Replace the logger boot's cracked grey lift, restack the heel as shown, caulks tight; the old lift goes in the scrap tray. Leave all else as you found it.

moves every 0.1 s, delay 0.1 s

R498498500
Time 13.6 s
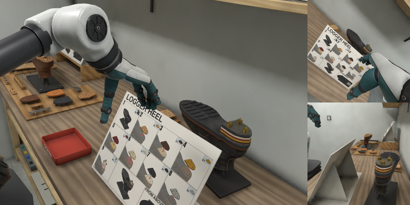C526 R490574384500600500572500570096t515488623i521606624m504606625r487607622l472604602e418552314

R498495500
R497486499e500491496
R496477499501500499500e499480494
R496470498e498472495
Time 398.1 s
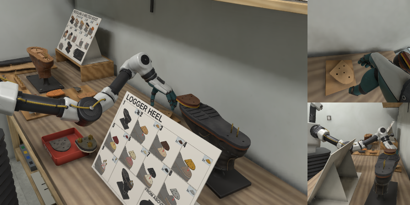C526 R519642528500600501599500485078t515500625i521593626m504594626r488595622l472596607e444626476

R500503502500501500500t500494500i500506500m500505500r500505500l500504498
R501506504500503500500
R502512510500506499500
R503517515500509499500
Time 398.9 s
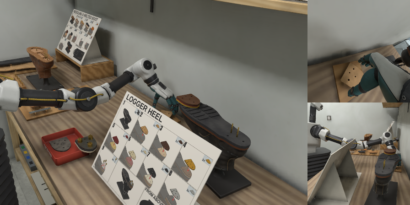C526 R522653537500600500595500470089t515494625i521599626m504599626r488600622l472600605e436622494

R499512498500501499500
R498507498
R498503498
hold
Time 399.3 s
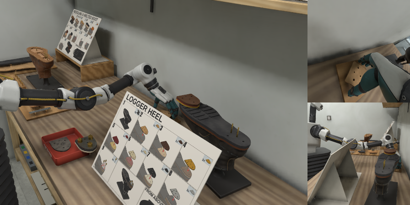C526 R522658538501600500595499469089t515494625i521599626m504599626r488600622l472600605e434622496

R498498498
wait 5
R498498497
hold
hold
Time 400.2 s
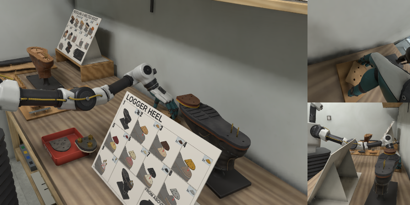C526 R522658538501600500595499469089t515494625i521599626m504599626r488600622l472600605e434623496

hold
Rt500500499i500502499m500495500r500503500l500503498
Rt498504500i501498500m499494500
Rt498505500i501497501r500503500l500502499
Rt499509501i500494501m500494500r500503500l501499501
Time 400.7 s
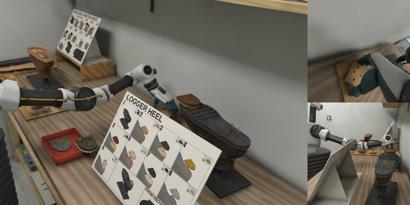C526 R522658537501600500595499469085t514496624i521599626m504594626r488602622l472602603e434623495

Rt501508501m500494500
Rt501508500i500499500m500494500r500503500l500501499
Rt501506500i500498501m500495500l499503498
Rt501505499i500497500m500495499l499502499
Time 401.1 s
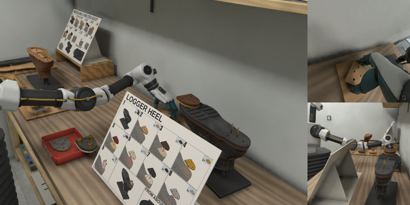C526 R522658537501600500595499469071t514505625i521595627m504588626r487606622l473601604e434623495

Rt500506499i500499500l500502499
Rt500508499l500502499
Rt500511500i500499500m501495500l500502499
Rt499511500i500498500
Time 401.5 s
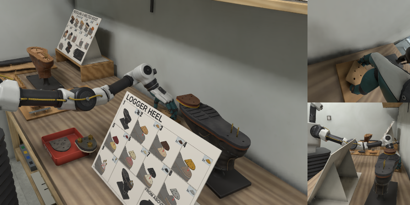C526 R522658537501600500595499469069t515507624i521593627m503588625r487606622l472603603e434623495

Rt499509500
R497496498
R497494499
R497489498
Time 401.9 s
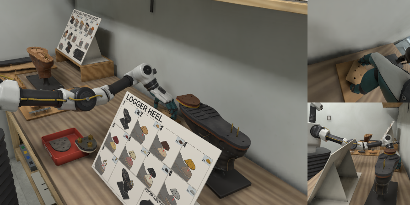C526 R522658537501600499595499469067t515509624i521592627m504590626r487606622l472604602e434623495

R497484498500499500500
R495481497500497500500
R491483495500492500500
R486486493500487500500
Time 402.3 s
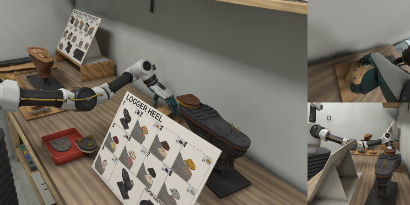C526 R521652537501600500596499472067t515509624i521592627m504590626r487606622l472604602e435623495

R482488491500483500500
R479488491501481500500
R479489491501480500500
R480489491500480501500
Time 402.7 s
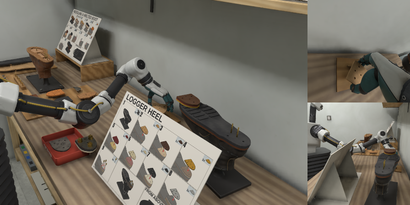C526 R514648534502600500600498496067t515509624i521592627m504590626r487606622l472604602e441631478

R483490492500482501500
R485491493500484501500
R488493495500488501500
R489495498500492501500e514447468
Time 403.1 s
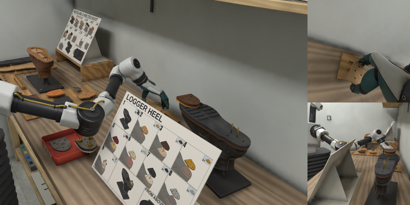C526 R508645532502600500598498520067t515509624i521592627m504590626r487606622l472604602e450622456

R492497500
hold
R499498499501500501500
R500498498
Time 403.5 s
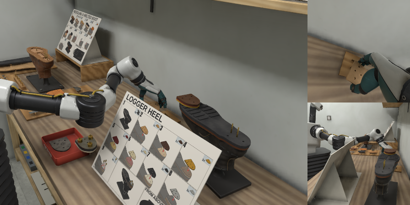C526 R505645532501600500597499525067t515509624i521592627m504590626r487606622l472604602e454609449

hold
hold
hold
hold
R497496500e496516504
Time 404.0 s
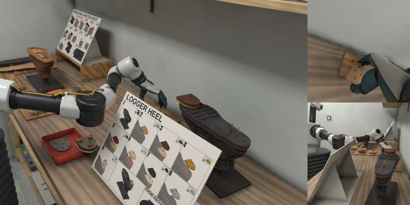C526 R506645532501600500597499525067t515509624i521592627m504590626r487606622l472604602e454608448

R494495503500499500500
R489494509500498500500
R485494515500498500500
R486494514500498499500
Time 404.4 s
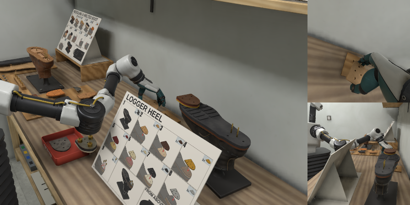C526 R503644535500600500596499526067t515509624i521592627m504590626r487606622l472604602e452618453

R489495509
R495496502
hold
R499498499
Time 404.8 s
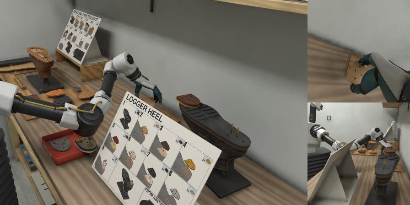C526 R500642538501600500596499528067t515509624i521592627m504590626r487606622l472604602e448626461

hold
hold
R499496498
R499491498e499495501
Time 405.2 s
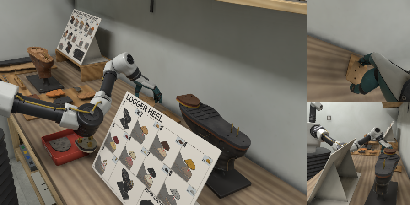C526 R500642539501600500596499528067t515509624i521592627m504590626r487606622l472604602e447627462

R500484498e497491503
R499478499501500500500e494487506
R498475498e493485507
R498471499e493482509
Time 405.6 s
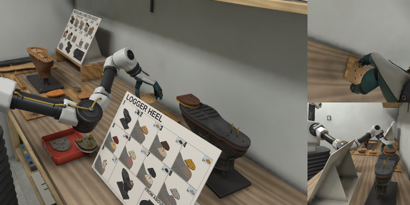C526 R500636538501600501596499528067t515509624i521592627m504590626r487606622l472604602e447623463

R499470499e493481510
R499474499e493481508
R499477499e494481506
R499477499e494481505
